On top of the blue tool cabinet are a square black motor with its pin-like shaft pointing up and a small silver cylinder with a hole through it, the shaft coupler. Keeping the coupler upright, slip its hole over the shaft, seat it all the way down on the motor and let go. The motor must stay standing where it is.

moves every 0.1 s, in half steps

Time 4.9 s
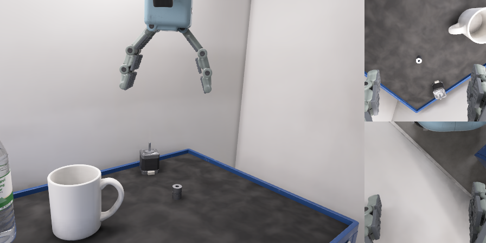C516 R673608336500600500400500509104e669519262 L494521371500600501400500509104e482464291

L500500500500500500460
L502506503503496500460
L507518510504488502460
L512534516508480504460
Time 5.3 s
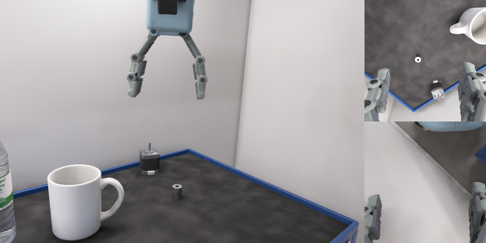C516 R673609336500600500400500509104e669519262 L495523372499600503400499503080e483467291

L518550524512472503465
L521558527515468504500
L521560527516466505500
L518560527515464506500
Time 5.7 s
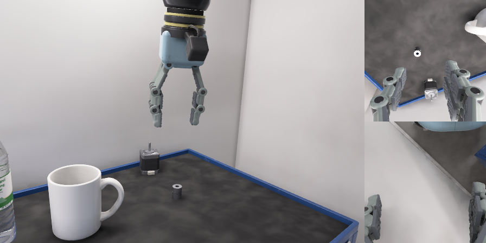C516 R673609336500600500400500509104e669519262 L499535378495599512402497480052e491480292

L517562525516464505500
L515564524516466505500
L516564521516466505500
L514564519515466506500
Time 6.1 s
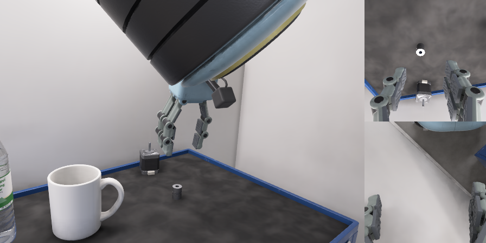C516 R673609336500600500400500509104e669519262 L502547382489597519409497459052e501494291

L512564519515466506500
L510558517515468506500
L510550513514472505500
L506538508510480503500
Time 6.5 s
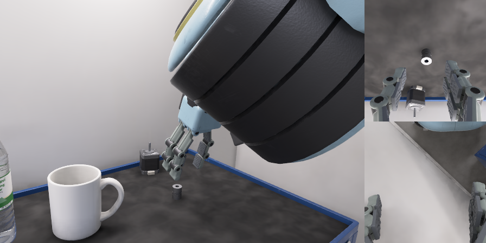C516 R673609336500600500400500509104e669519262 L504560386479595525421499438052e512503291

L502530503506490501500
L502520503
hold
L501502502
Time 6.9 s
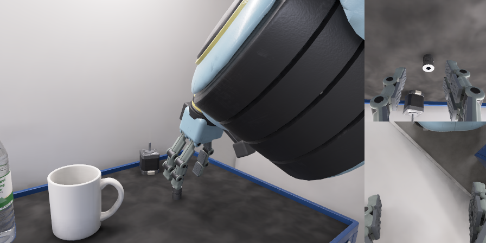C516 R673609336500600500400500509104e669519262 L505564387479594526423500436052e515505292

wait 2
L497502500
L491514504
L482526509
L484534509
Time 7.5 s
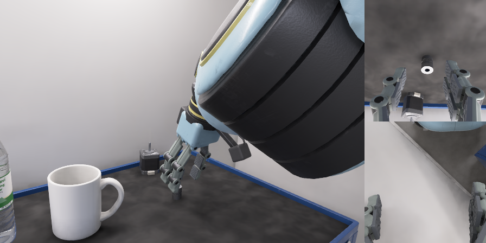C516 R673609336500600500400500509104e669519262 L503567388479594526423500436052e516506293

L489534506
L497524502
L499512498
L500504497
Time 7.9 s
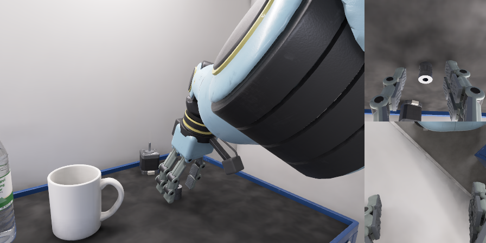C516 R673609336500600500400500509104e669519262 L501572389479594526423500436052e518507294

hold
L500500500
hold
L500498500500500500460
L500498500500500500460
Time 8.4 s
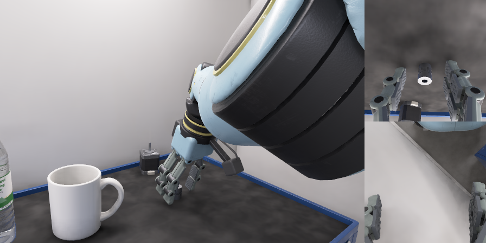C516 R673609336500600500400500509104e669519262 L501573388479594526423500436052e518507294

L500500500500500500460
L500500500500500500467
hold
hold
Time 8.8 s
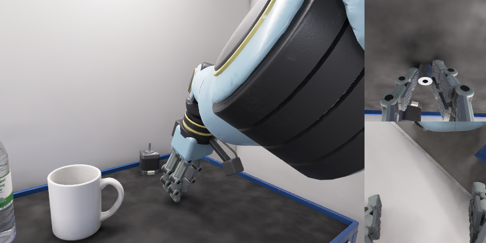C516 R673609336500600500400500509104e669519262 L501573388479594526423500436019e518507294

hold
hold
L500496500
L500478500
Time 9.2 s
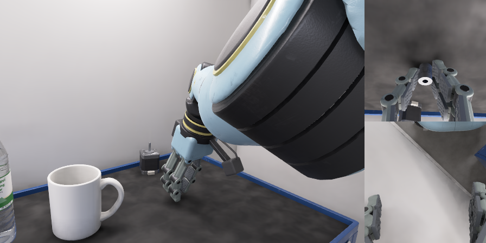C516 R673609336500600500400500509104e669519262 L501572389479594526423500436018e518507294

L498458504
L492436513
L488424527
L475424549
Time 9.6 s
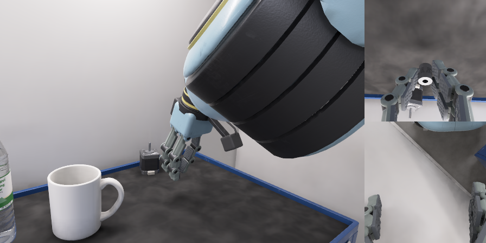C516 R673609335500600500400500509104e669519262 L500561391479594526423500436018e514503296

L463436571
L454456585
L452472592501498502500
L455488587
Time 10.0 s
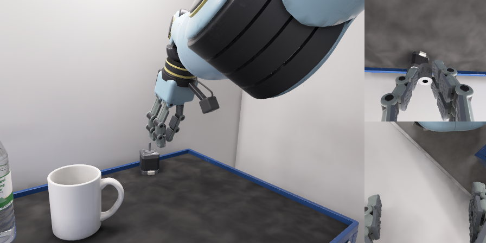C516 R673609336500600500400500509104e669519262 L491551407479594526423501436018e515497314

L463498573
L474506552
L483506533
L490506517
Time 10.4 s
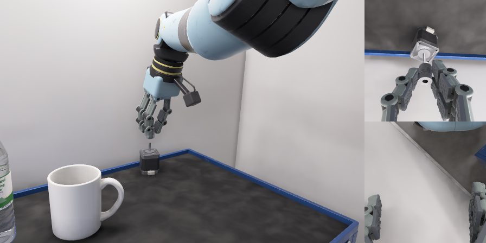C516 R673609336500600500400500509104e669519262 L484551419479594526424500436018e520490328

L494504509
hold
hold
hold
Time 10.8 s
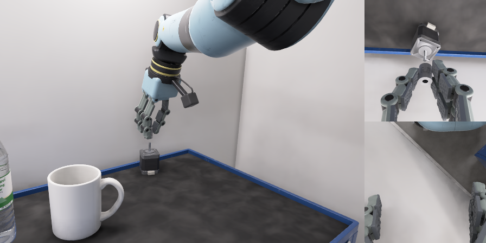C516 R673609336500600500400500509104e669519262 L484552420478594526423500436018e521489330

L503504498
L505508496
L505510496
L502508499
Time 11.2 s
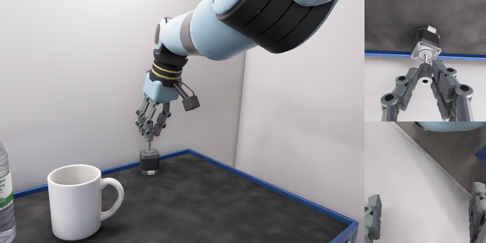C516 R673609336500600500400500509104e669519262 L484553420478594526423500436018e521490329

L502508499
L500506500
L500506500
L500506500
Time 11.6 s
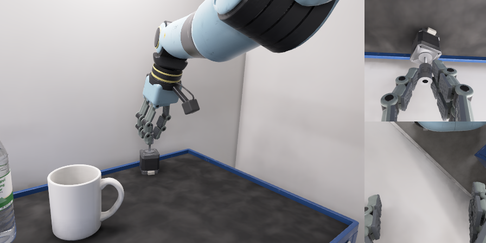C516 R673609336500600500400500509104e669519262 L484555420478594526424500436018e522490330

hold
hold
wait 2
L502508499
L502516499
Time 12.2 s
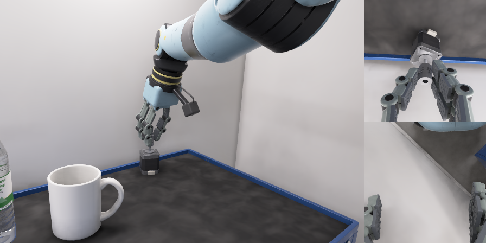C516 R673609336500600500400500509104e669519262 L484557420478594526423500436018e522490330

L502520499
L500516500
L499512498
L500506500
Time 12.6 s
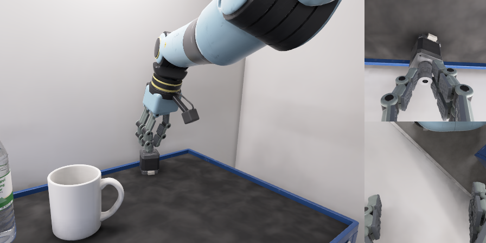C516 R673609336500600500400500509104e669519262 L484560420478594526423500436018e523489331

hold
L502502499
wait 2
L500502500500500500529
hold
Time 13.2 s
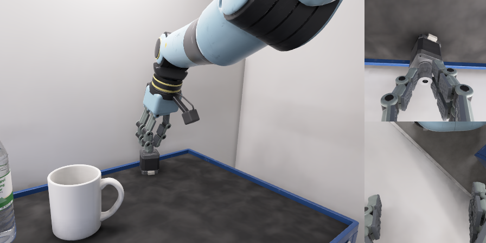C516 R673609336500600500400500509104e669519262 L484560420478594526423500436018e524489332

hold
hold
hold
hold
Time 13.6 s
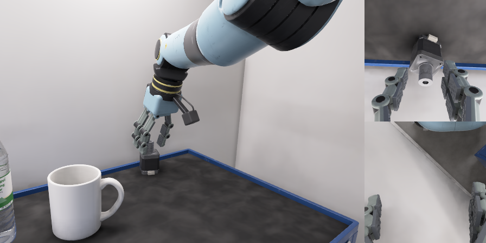C516 R673609336500600500400500509104e669519262 L484561420478594526423500436047e524489332

L500490497
L500476497
L504458495
L508440491
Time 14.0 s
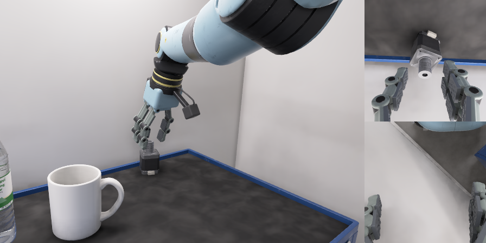C516 R673609336500600500400500509104e669519262 L485556420478594527423500436047e522490329

L514432485
L519432476
L522444473
L519458476
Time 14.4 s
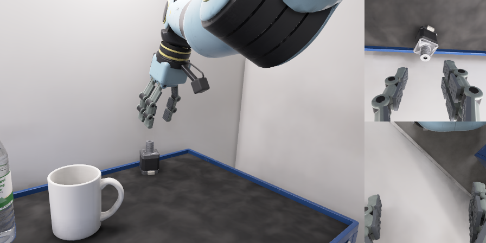C516 R673609336500600500400500509104e669519262 L488544416478594527424500436047e517493322

L514476482
L507490492
hold
hold
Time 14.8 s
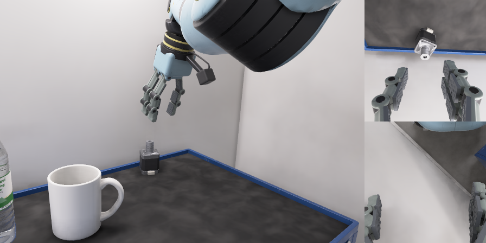C516 R673609336500600500400500509104e669519262 L490539413478594527423500436047e516494320

hold
hold
hold
hold
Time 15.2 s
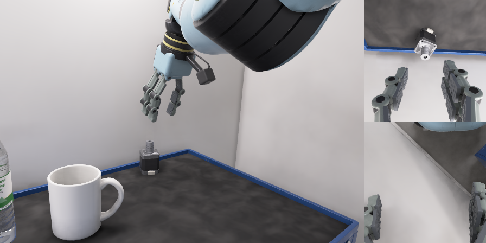C516 R673609336500600500400500509104e669519262 L490539413478594526423500436047e516494320

hold
hold
hold
